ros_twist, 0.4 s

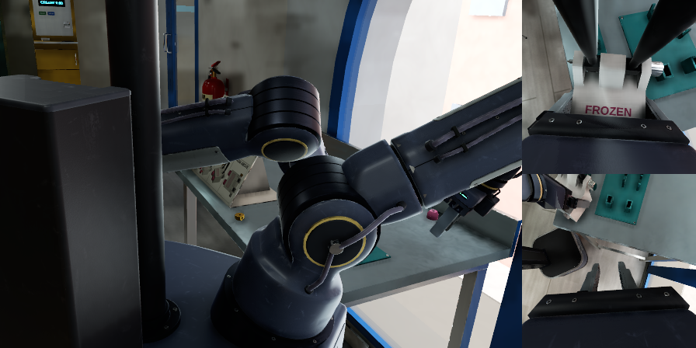R 476 -339 174, 14 40 -91, 94 -33 0, 34. L 459 -61 35, 48 29 -83, 50 -86 0, 104. Base. Camera -426 -328 563, 86 37 -34, 41 -91 4

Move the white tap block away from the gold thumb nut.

right_twist: {linear: {x: 0.000, y: 0.000, z: 0.000}, angular: {x: 0.00, y: 0.00, z: 0.00}}
right_gripper: {position: 0.034}
left_twist: {linear: {x: -0.002, y: 0.003, z: -0.036}, angular: {x: 0.00, y: 0.00, z: 0.00}}
left_gripper: {position: 0.094}
cmd_vel: {linear: {x: 0.000, y: 0.000}, angular: {z: 0.000}}
